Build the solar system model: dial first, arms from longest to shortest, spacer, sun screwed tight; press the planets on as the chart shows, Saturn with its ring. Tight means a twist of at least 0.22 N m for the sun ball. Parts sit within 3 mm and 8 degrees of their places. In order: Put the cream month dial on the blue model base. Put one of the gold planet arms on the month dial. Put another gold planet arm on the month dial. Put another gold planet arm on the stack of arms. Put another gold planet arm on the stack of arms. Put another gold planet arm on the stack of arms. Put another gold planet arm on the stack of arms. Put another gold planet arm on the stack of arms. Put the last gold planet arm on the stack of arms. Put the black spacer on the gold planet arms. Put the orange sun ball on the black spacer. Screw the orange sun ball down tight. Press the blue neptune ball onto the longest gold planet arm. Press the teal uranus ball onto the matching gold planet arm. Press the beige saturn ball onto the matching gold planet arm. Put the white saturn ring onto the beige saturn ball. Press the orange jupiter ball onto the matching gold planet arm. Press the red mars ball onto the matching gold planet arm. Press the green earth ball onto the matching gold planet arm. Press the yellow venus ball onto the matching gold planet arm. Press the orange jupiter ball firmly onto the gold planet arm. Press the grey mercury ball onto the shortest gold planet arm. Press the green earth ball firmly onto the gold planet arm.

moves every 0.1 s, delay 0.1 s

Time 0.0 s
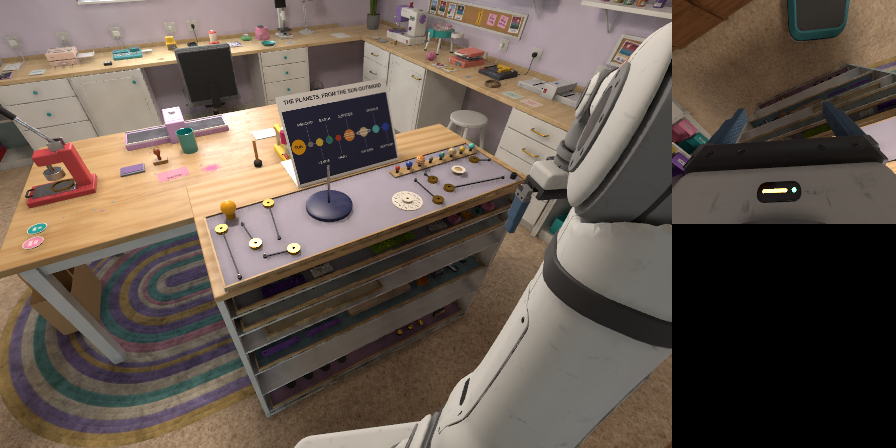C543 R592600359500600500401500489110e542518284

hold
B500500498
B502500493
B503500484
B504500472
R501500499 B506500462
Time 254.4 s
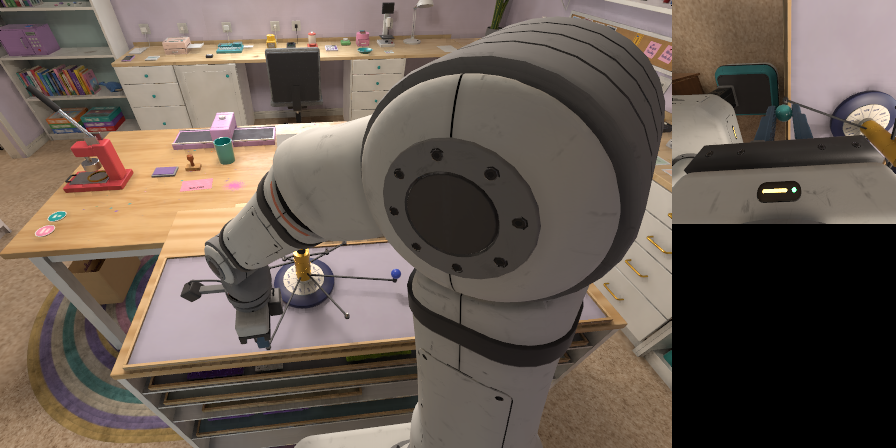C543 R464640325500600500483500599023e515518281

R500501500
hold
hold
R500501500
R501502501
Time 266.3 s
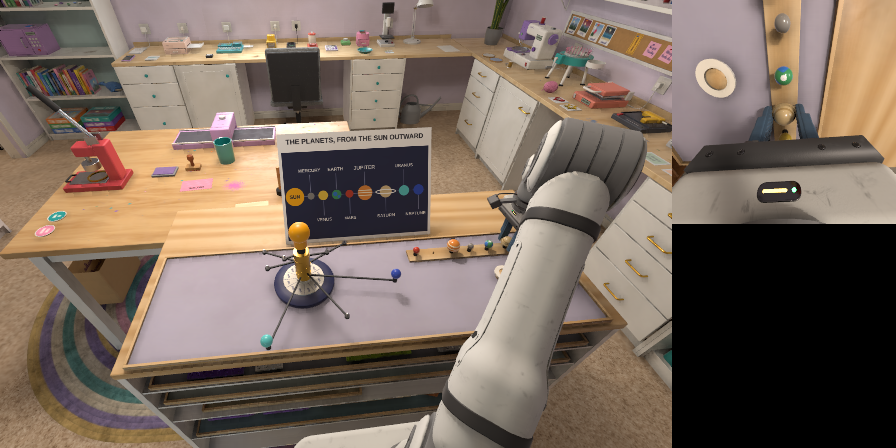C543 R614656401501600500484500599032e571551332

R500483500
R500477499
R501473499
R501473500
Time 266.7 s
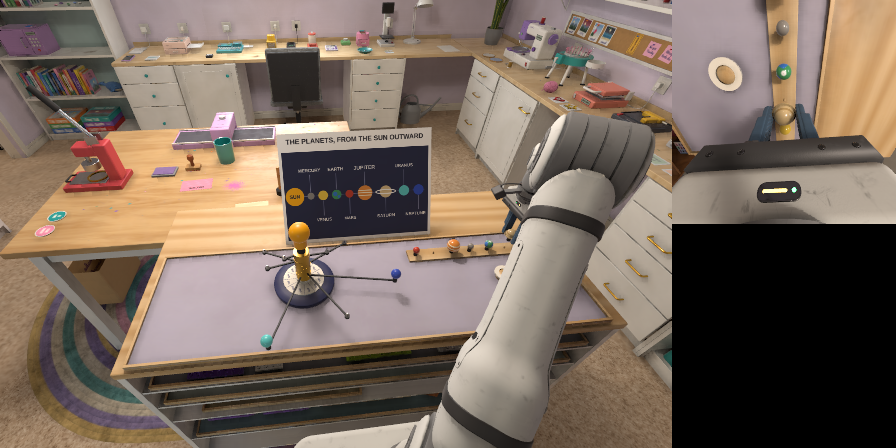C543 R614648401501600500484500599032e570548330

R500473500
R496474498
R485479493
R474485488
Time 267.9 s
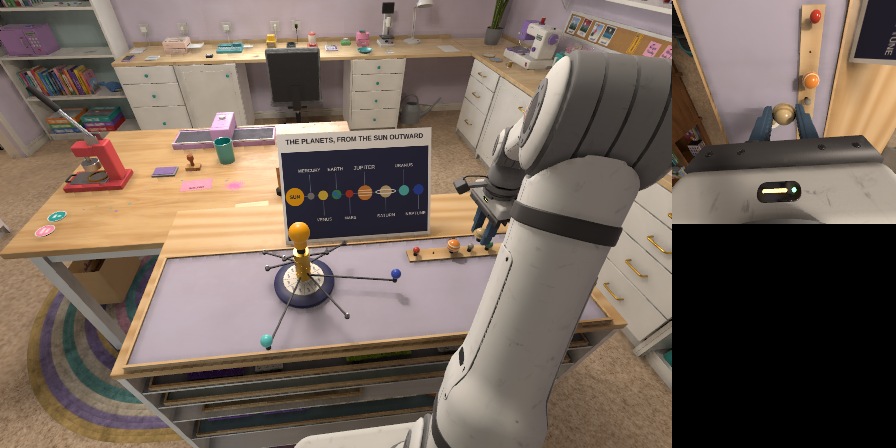C543 R581633384501600500484500599032e550528311

R462500481
R462499481
R462498479
R463498477
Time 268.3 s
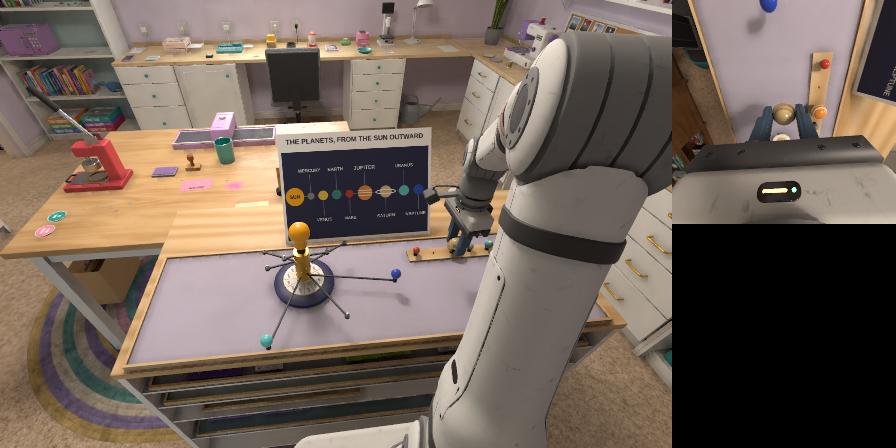C543 R564633375501600500484500599032e542523303

R462498477
R461500477
R462500478
R464499478
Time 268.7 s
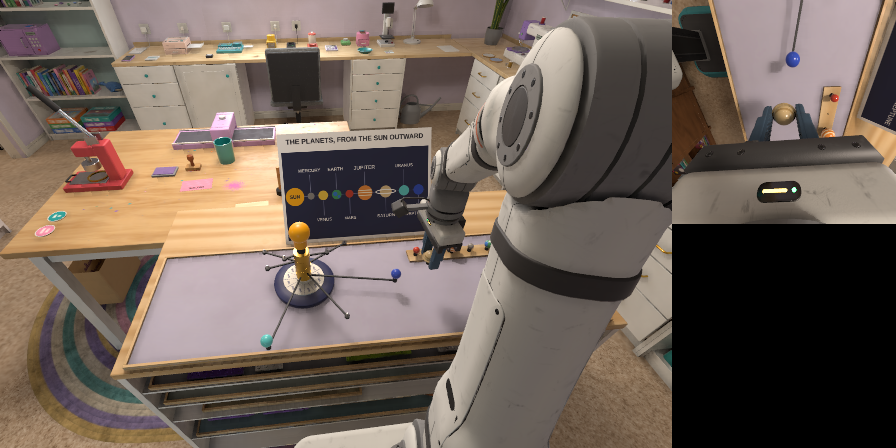C543 R547633365501600500484500599032e535519293

R463498479
R461498479
R461499478
R461501477
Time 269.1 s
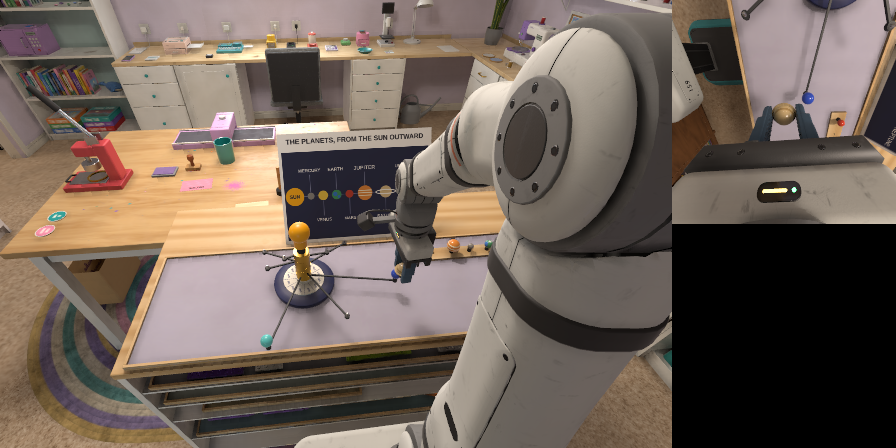C543 R530632356501600500484500599032e531517283

R462500477
R462499479
R461499480
R462501482
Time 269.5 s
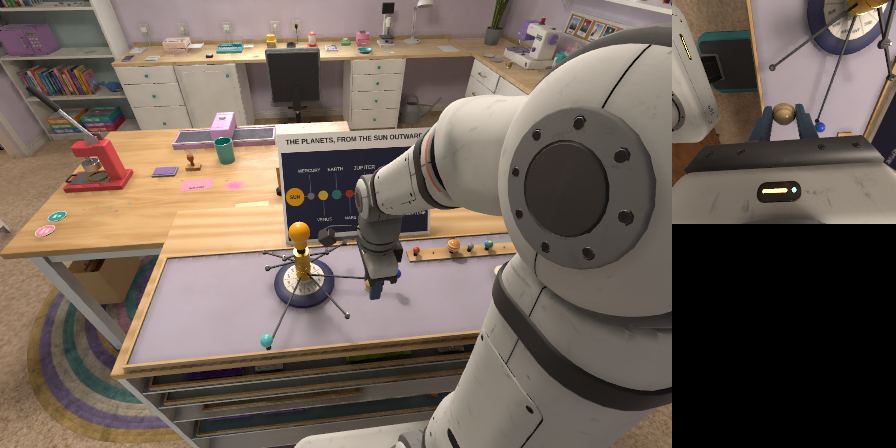C543 R514632346501600500484500599032e529516275

R471506487
R482511493
R492512498
R498510500
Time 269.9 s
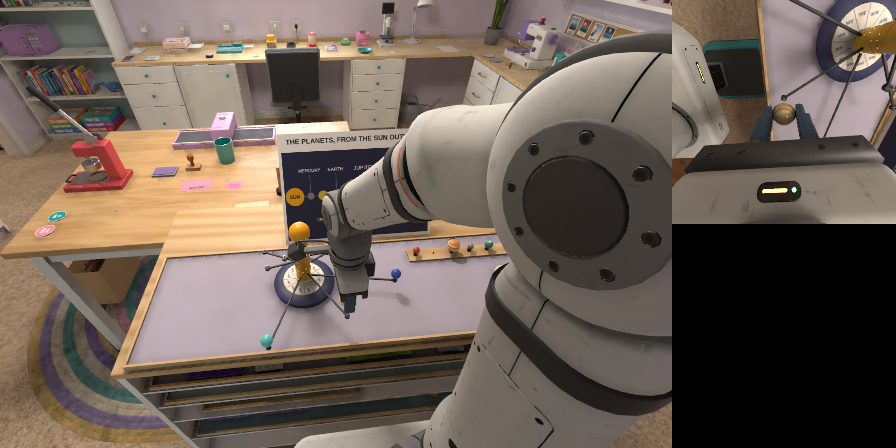C543 R503635341501600500484500599032e528516275

R501507500
R501504500
R500502500
hold
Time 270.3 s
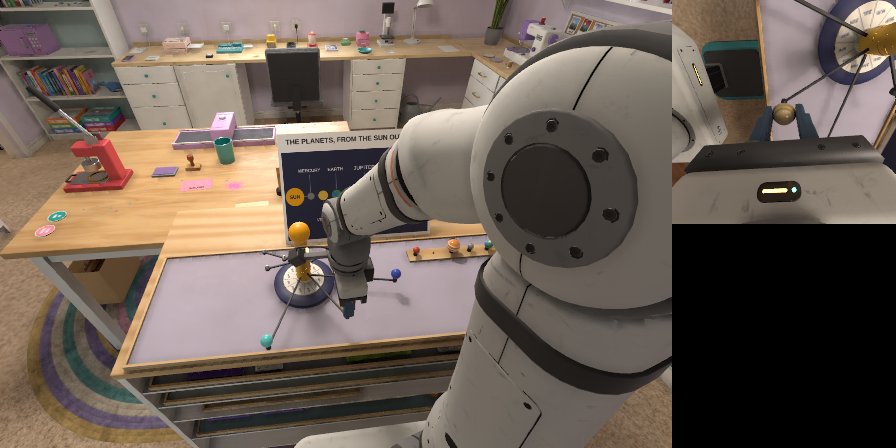C543 R503638341500600500484500599032e527516277

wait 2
R501501500
R501502500
R501503500
R501504500
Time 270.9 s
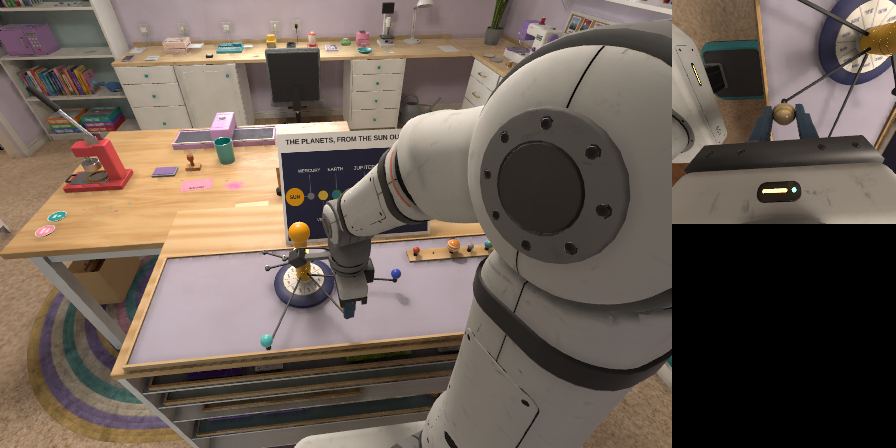C543 R503639341501600500484500599032e527516278

R501505500
R501504500
R501503500
R500503500
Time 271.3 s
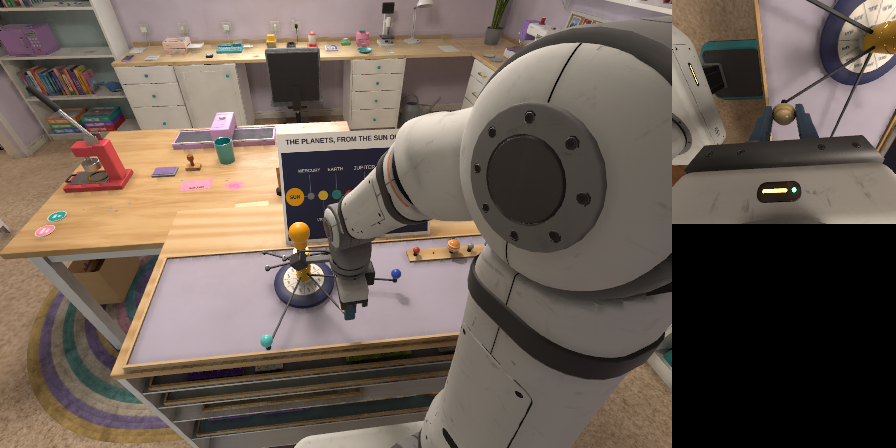C543 R503641341501600500484500599032e526516279

hold
R500501501
hold
hold
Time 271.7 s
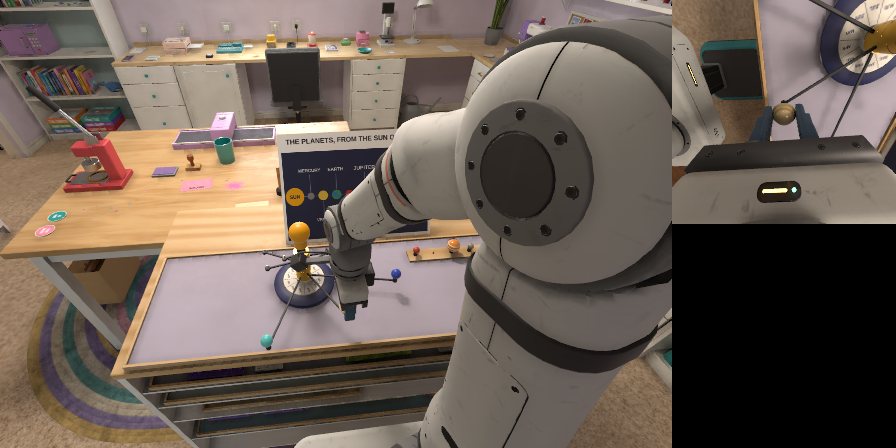C543 R503642342501600500484500599032e526516280

hold
R500501499
R501502499
R501504499
R500505499
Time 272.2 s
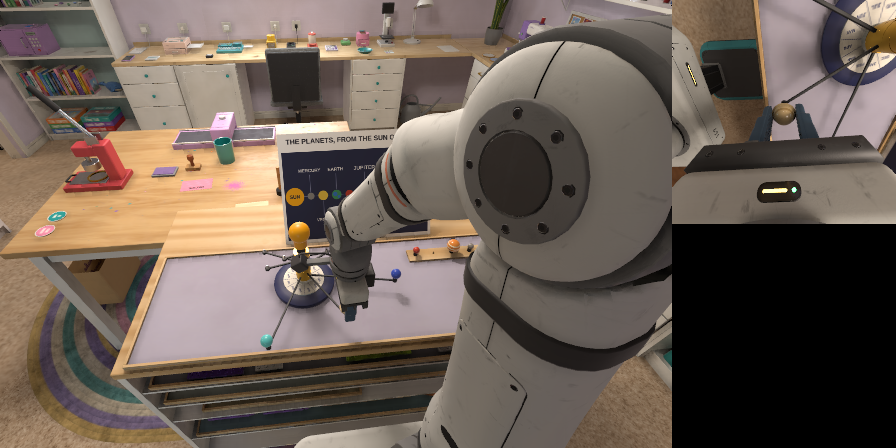C543 R504642341501600500484500599032e526517281

R499505500
R500505500
hold
hold
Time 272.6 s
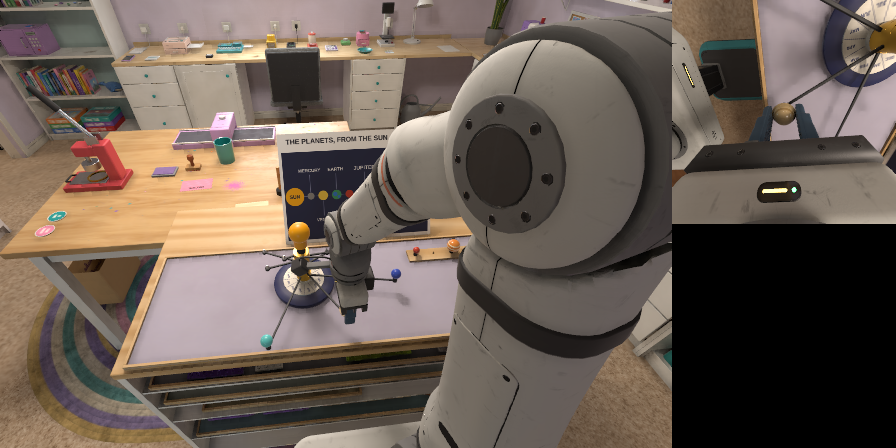C543 R504645341501600500484500599032e525517282

R500500500
hold
hold
R500501500
hold
R500502500
R500503500
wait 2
R500502501
R500500500
R500499501
hold
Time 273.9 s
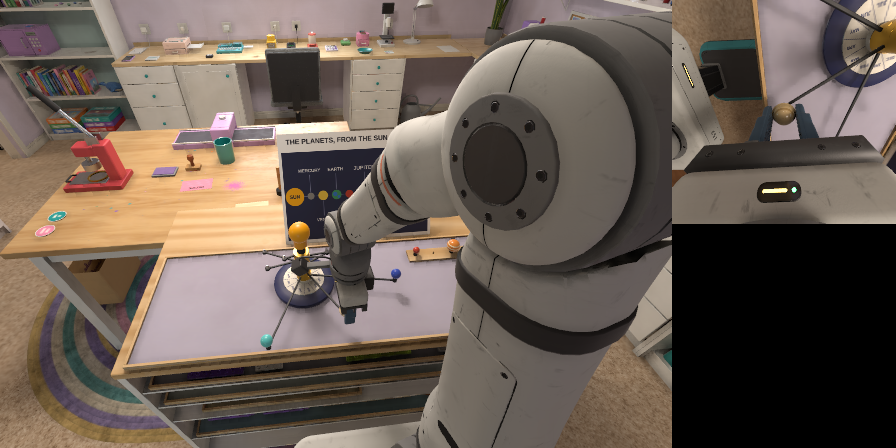C543 R504645341501600500484500599032e525517283

R500499501
hold
hold
R500499500501500500514
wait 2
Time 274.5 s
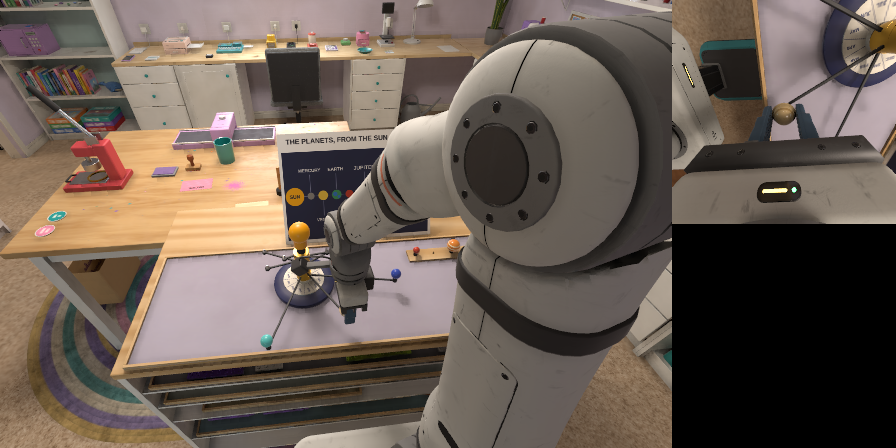C543 R503644341501600500484500599038e525517283

hold
hold
hold
R500495500
R500490500
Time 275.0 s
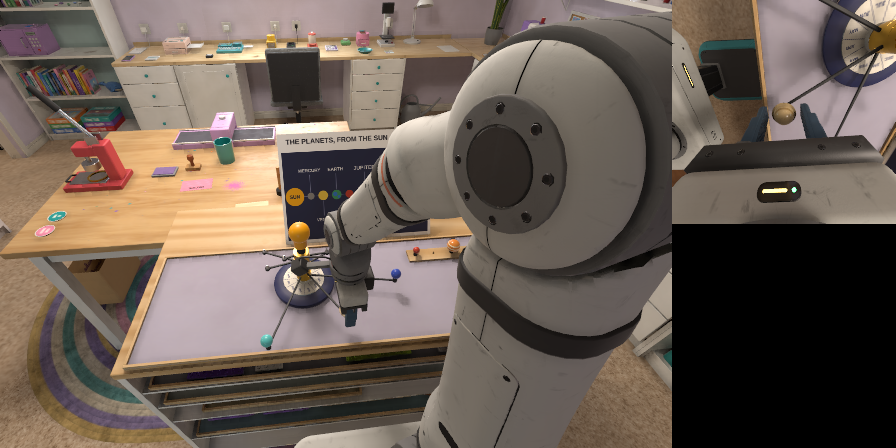C543 R504644341501600500484500599046e525517282

R500483500
R503479501
R515480504
R528486508
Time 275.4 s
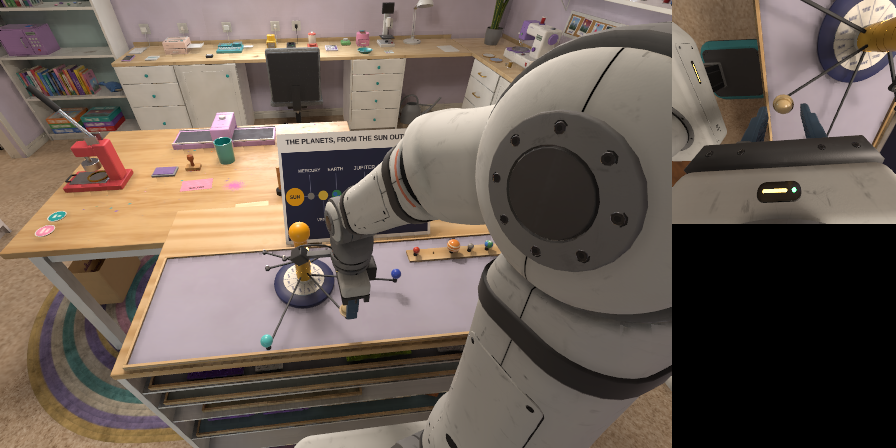C543 R505636342501600500484500599046e527516277

R538494512
R543502515500500500505
R545508515
R546510516
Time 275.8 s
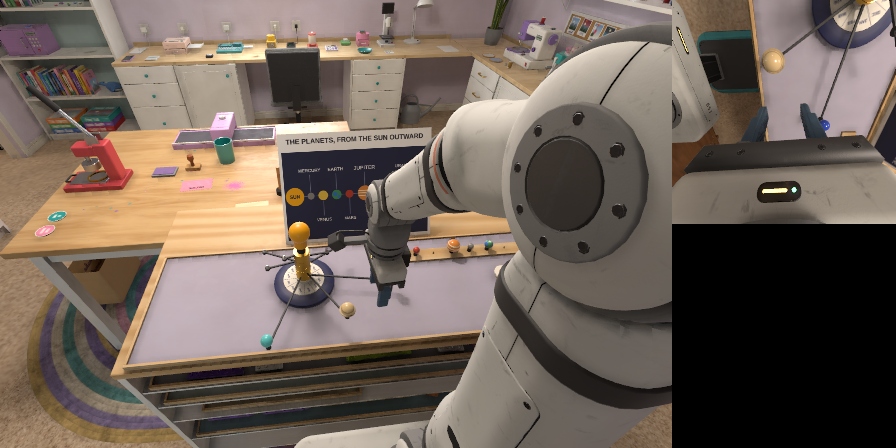C543 R522635347500600500484500599046e529516276

R547507517
R547504516
R547502516
R547502517500500499506
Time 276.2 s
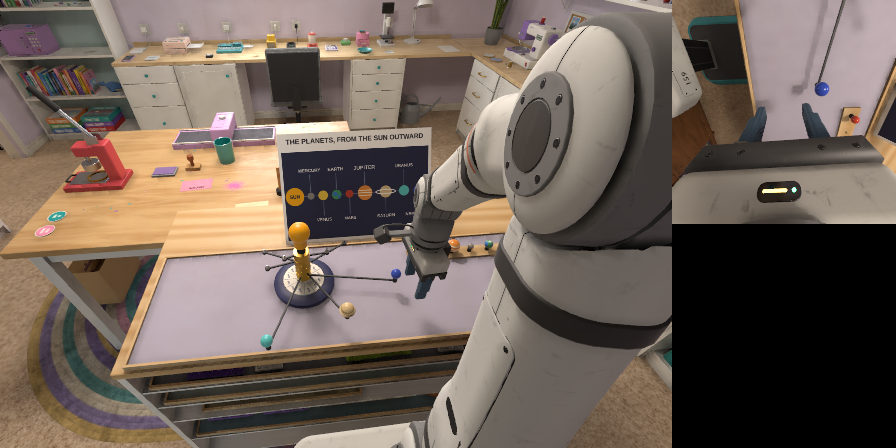C543 R542637354499600500484500599051e532517284

R547503516
R549503516
R550502517
R550503518
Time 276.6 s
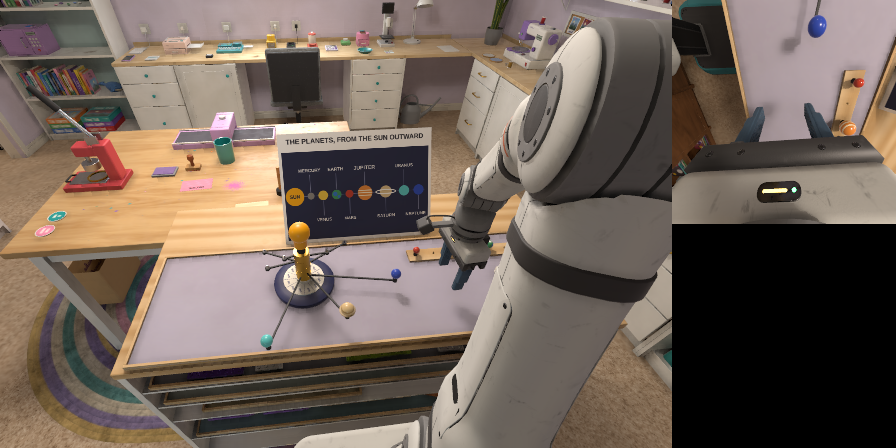C543 R563638361500600500484500599057e539519293

R548505517
R546506517500500499508
R546505518
R545505518
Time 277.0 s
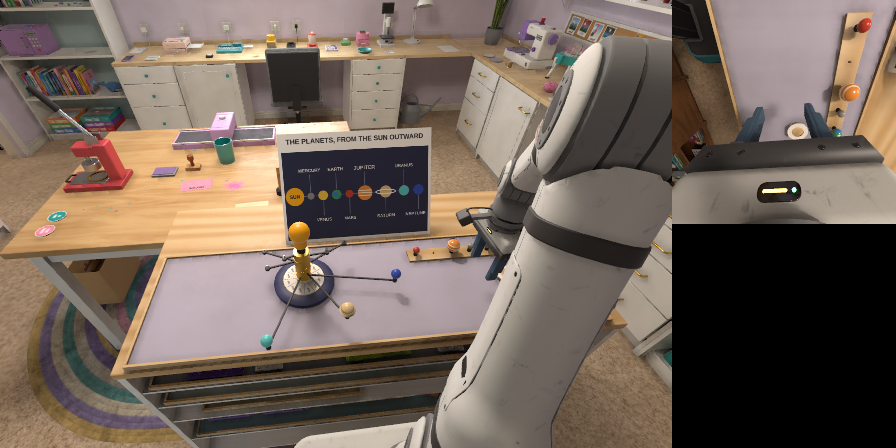C543 R583640369500600500484500599061e548523302

R543506517
R539508515
R527514511
R515520507
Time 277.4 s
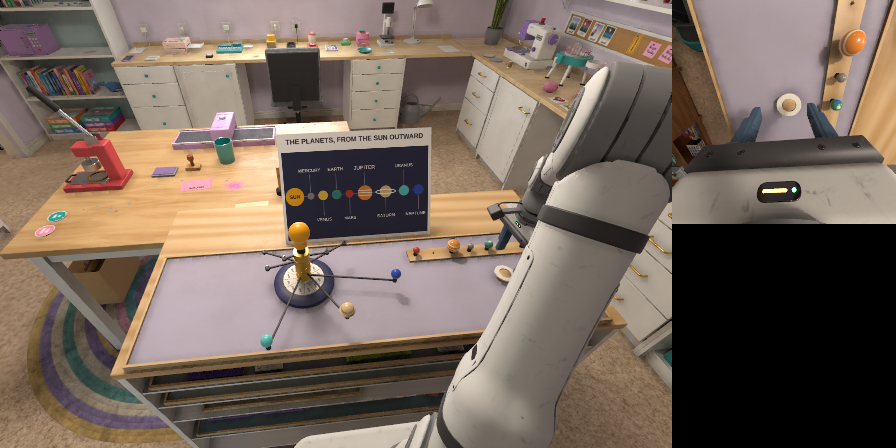C543 R601643375500600500484500599065e558530311

R506520503
R502517501
R501512500
R501508500
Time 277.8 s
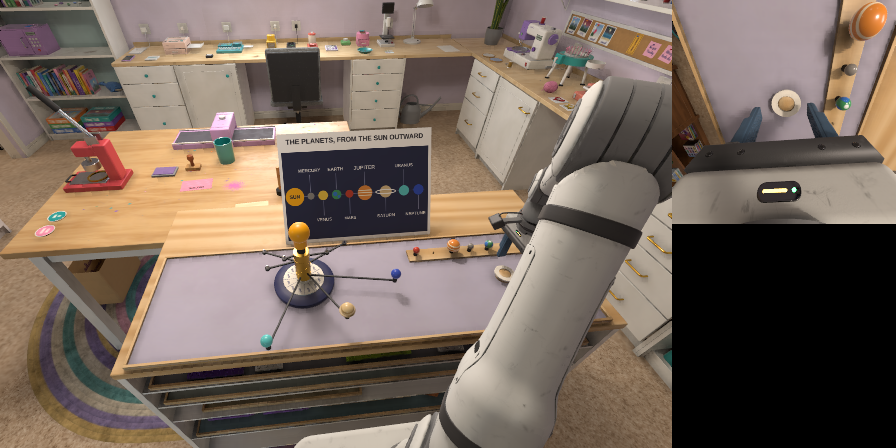C543 R604651377500600500484500599065e563534316

R501504500
hold
hold
R500502500500500500494
R500505501
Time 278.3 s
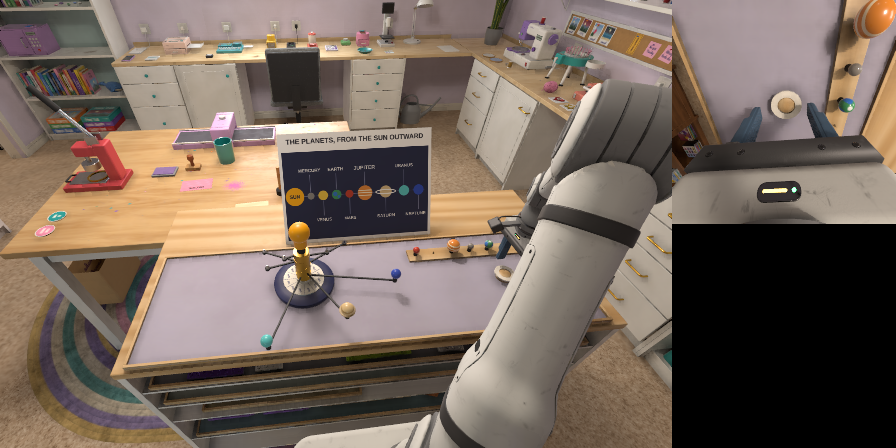C543 R604653377500600500484500599065e564535317

R501508501
R501510501
R501510501
R501508501
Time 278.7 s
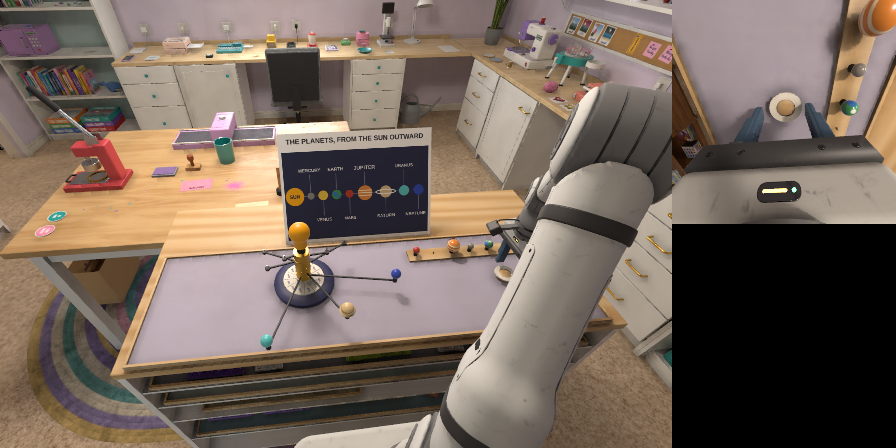C543 R604656377500600500484500599059e565537318

R500506500
R500506500
R500505500
R500504501
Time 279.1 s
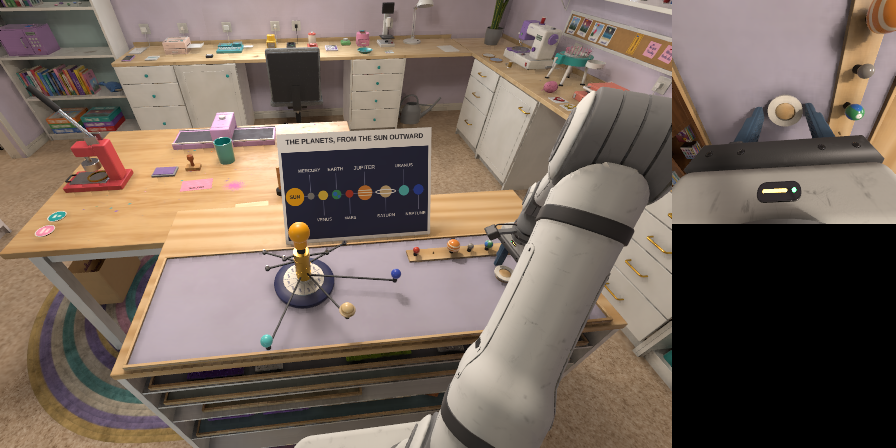C543 R605659377500600500484500599059e566538320

R500502500
hold
hold
hold
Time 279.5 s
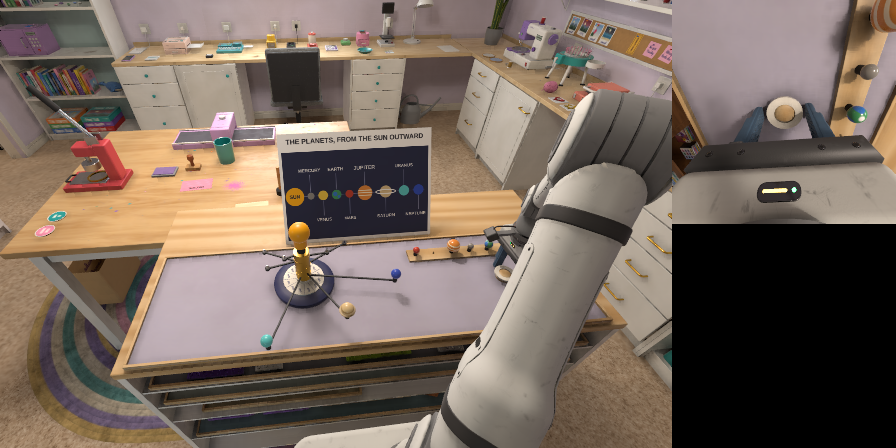C543 R605660377500600500484500599059e566539321

R500499500500500500496
hold
R500500501
R500500500500500500496
R500500500
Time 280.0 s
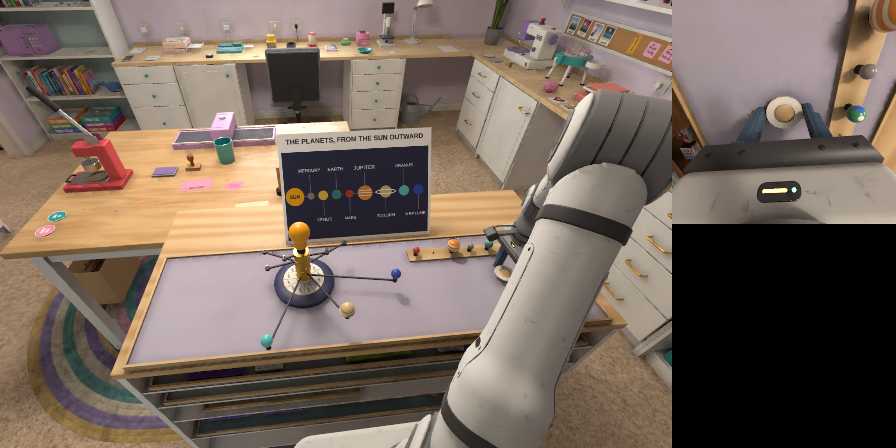C543 R605660378500600500484500599052e566539321

R500500500500500500496
hold
R500500500500500500496
hold
R500500500500500500496
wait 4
R500498500
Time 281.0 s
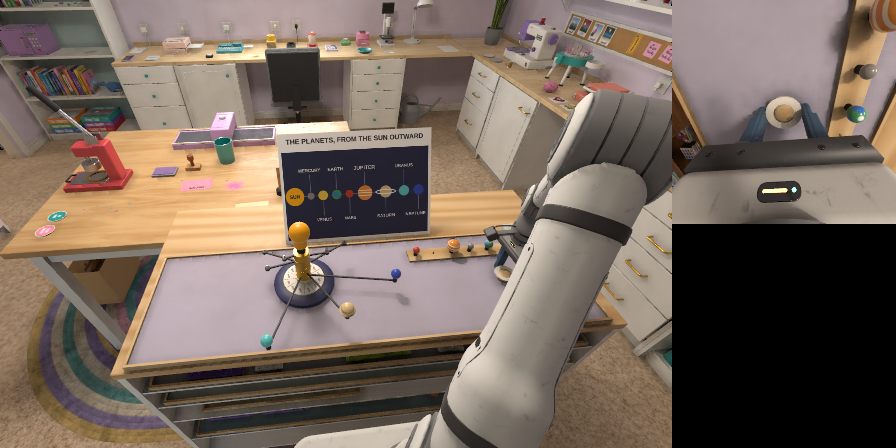C543 R605660378500600500484500599049e566539321

R500496500
R500493500
R501489500
R501481500
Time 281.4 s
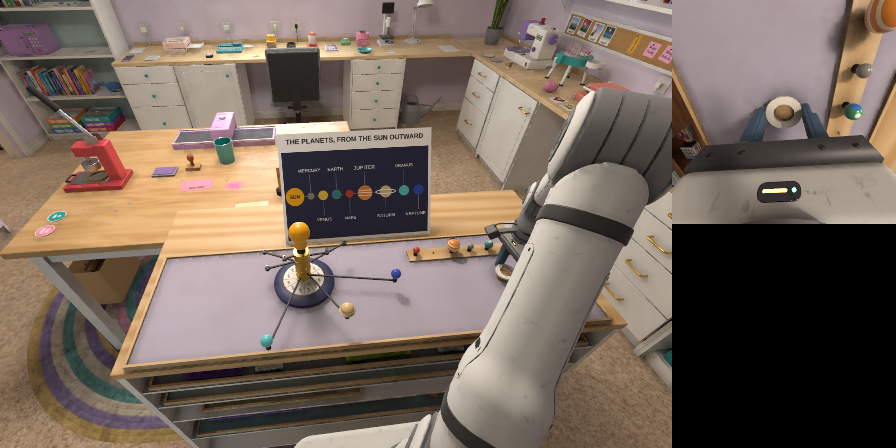C543 R605658378500600500484500599049e566538320

R501473500
R500469499
R497469498
R491470497
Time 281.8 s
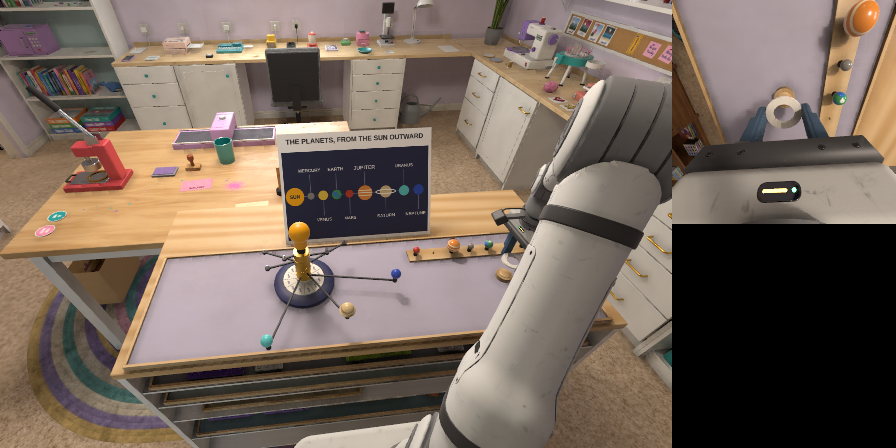C543 R605646377501600500484500599049e563534315

R484472495
R474479491
R465487487
R460493485
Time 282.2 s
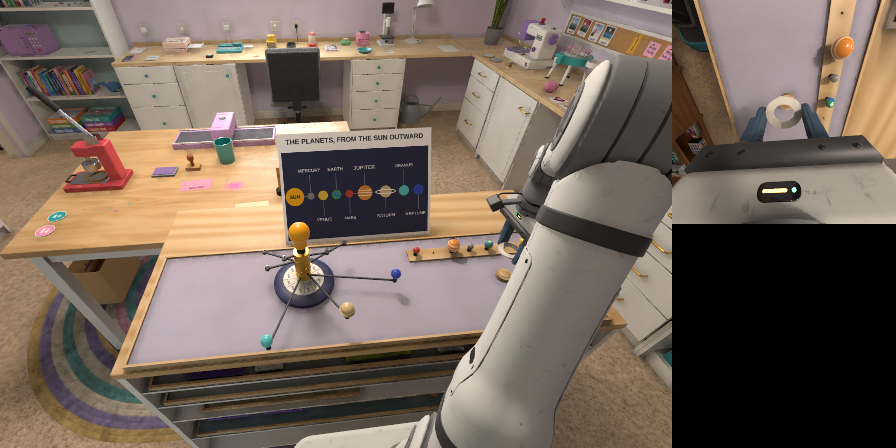C543 R596636374501600500484500599049e556528308

R458497485
R459498484
R460498483
R460498483
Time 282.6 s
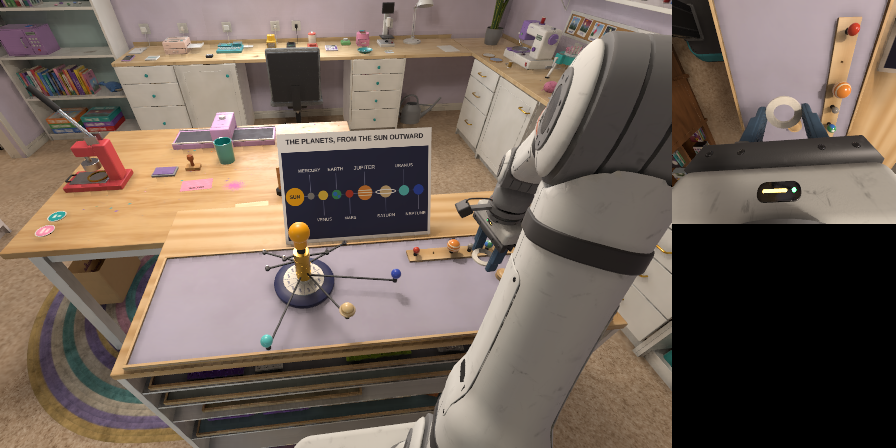C543 R578634368501600500484500599049e546522300

R459498485
R459499486
R459499486
R459499485
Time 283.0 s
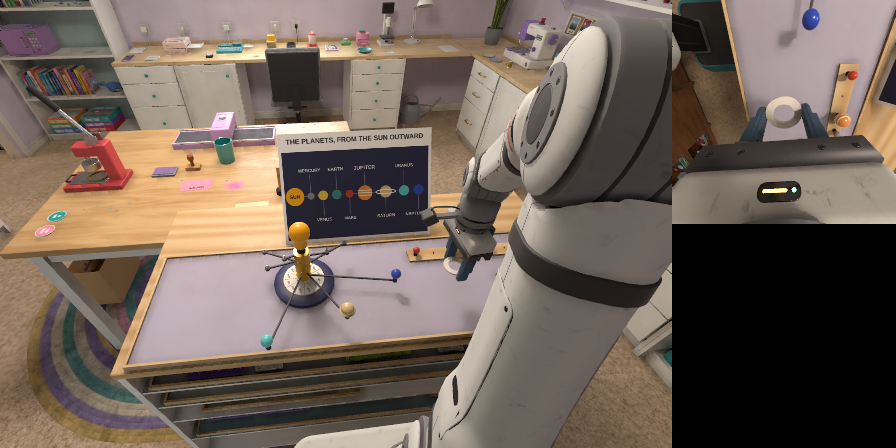C543 R560634361501600500484500599049e538519291

R459499485
R459497485
R459495484
R459496484
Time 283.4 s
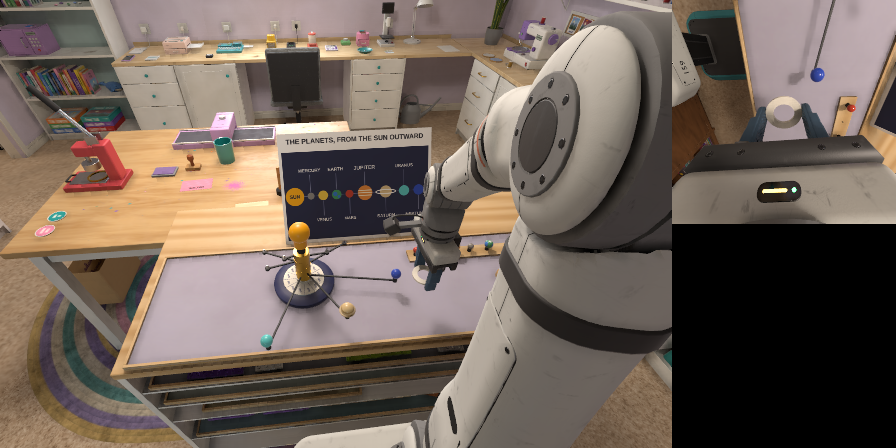C543 R542633354501600500484500599049e533517283

R459497485
R459498486
R459498486
R458499486
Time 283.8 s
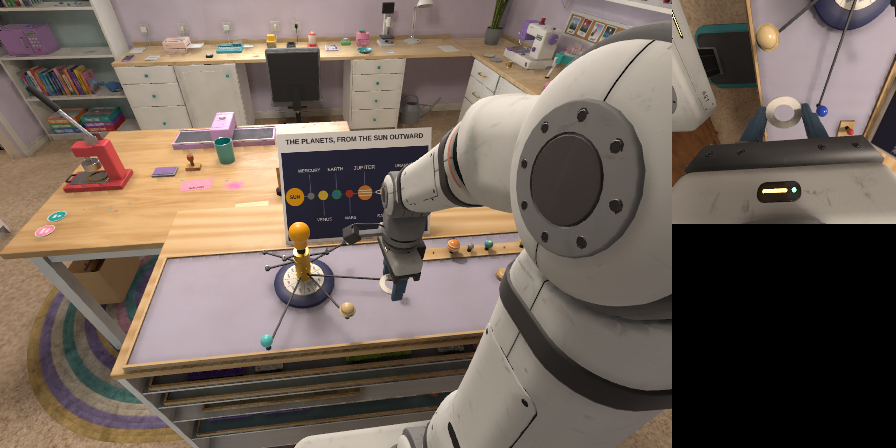C543 R524632348501600500484500599049e530516275

R458501486
R463505488
R471509490
R484513494
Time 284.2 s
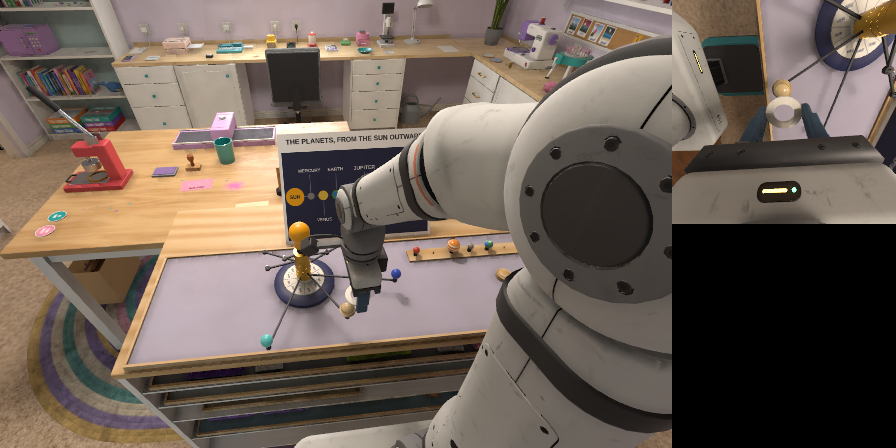C543 R507633342501600500484500599049e529516273

R494514498
R498512501
R499509502
R500507501
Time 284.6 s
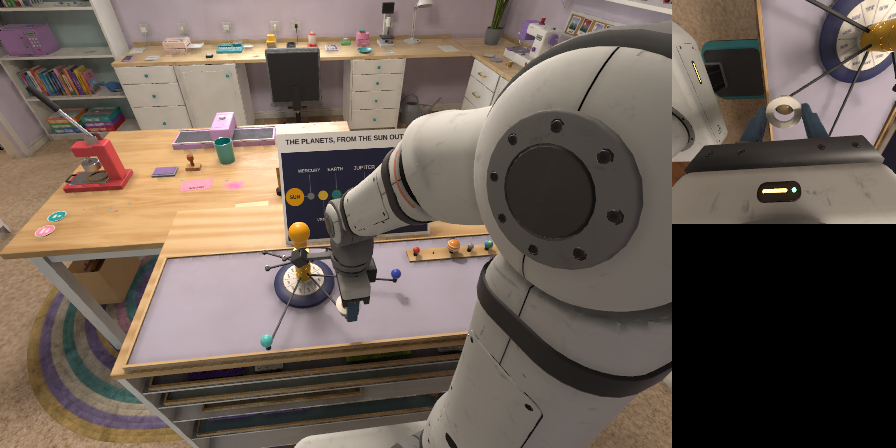C543 R504639341500600500484500599049e527516277

R500505501
hold
hold
hold
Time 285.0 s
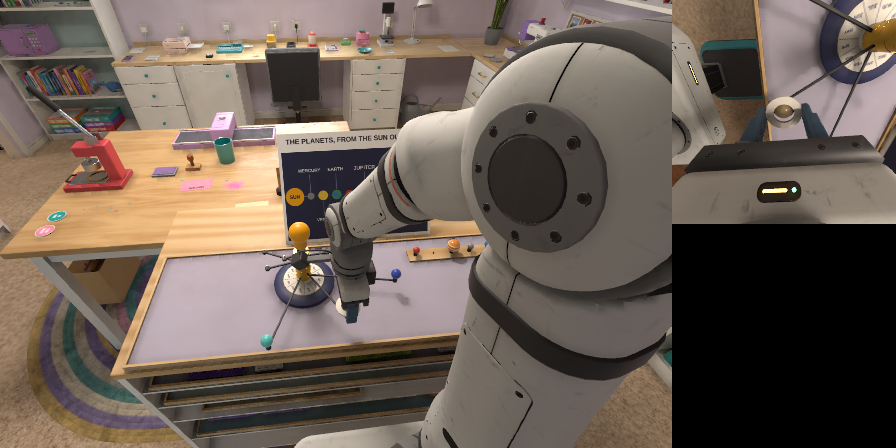C543 R504641342500600500484500599049e526516279

R500501499
hold
R500502499
R500503499
R500504500
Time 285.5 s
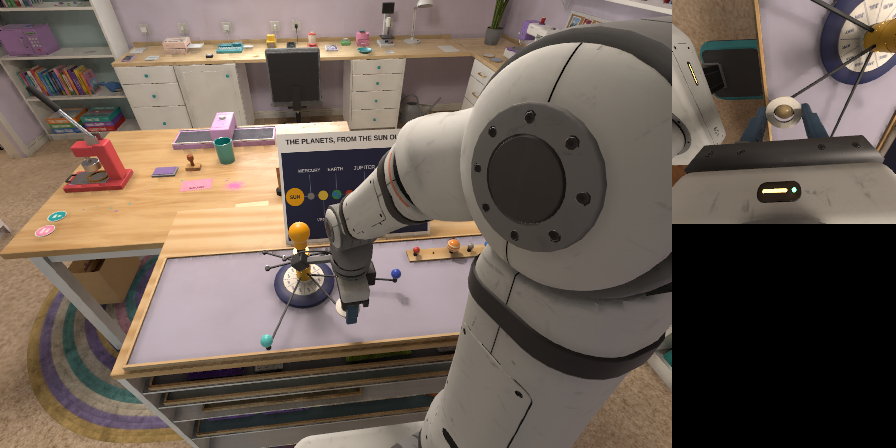C543 R504641341500600500484500599049e526516280

R499504500
R499503500
R500502500
hold
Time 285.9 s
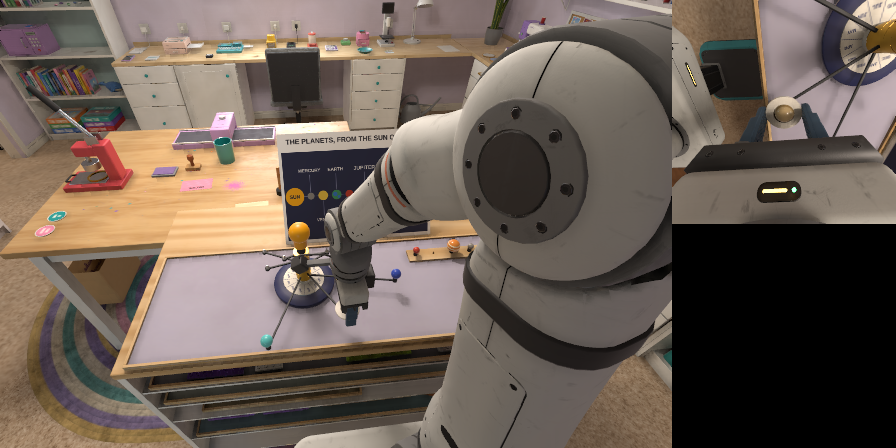C543 R504643341500600500484500599049e526517281

R500501499
hold
hold
R500500500
R500501501
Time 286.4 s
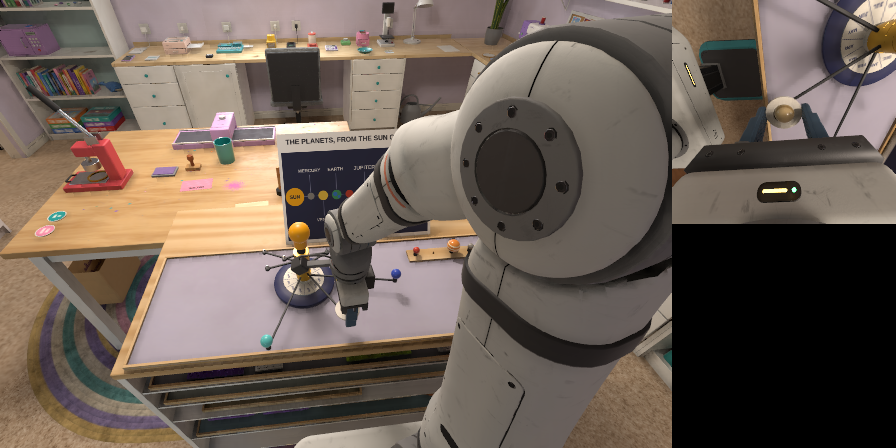C543 R504643341500600500484500599049e525517281

R500502501
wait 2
R500501500
R499499500
hold
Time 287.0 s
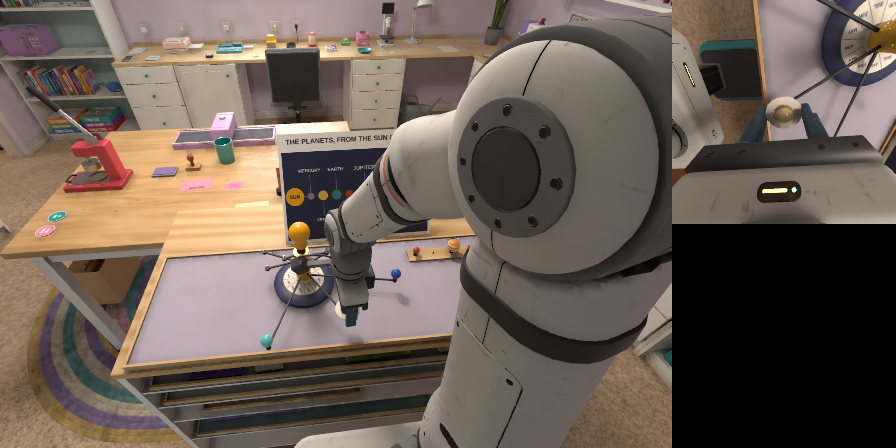C543 R504643341500600500484500599049e525517282

R500498500
hold
hold
hold
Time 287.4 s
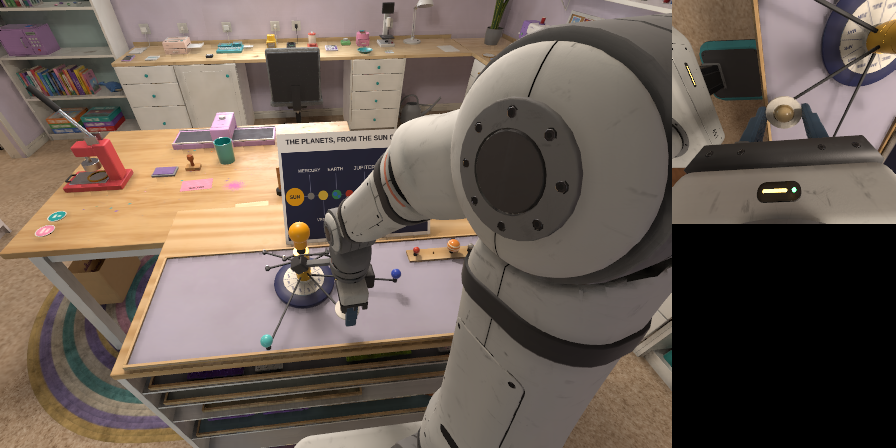C543 R504643341500600500484500599049e526517281

R500498500
R500495500
R500492500
R500491500
